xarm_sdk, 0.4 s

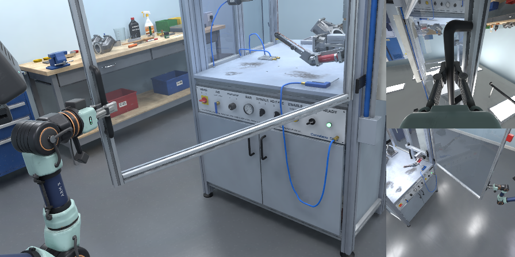R 480 250 1159, 86 49 -9, -50 87 -1, 14. Base. Camera 179 -609 1437, 50 78 -38, 81 -58 -12
arm.set_servo_cartesian([479.9, 249.6, 1158.7, -175.1, 84.9, -145.3])
arm.set_gripper_position(128)
base.move(0.0, 0.0, 0.0)

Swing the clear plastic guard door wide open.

arm.set_servo_cartesian([475.4, 147.5, 1158.7, -175.4, 84.9, -142.5])
arm.set_gripper_position(10)
base.move(0.2, 0.2, 0.0)
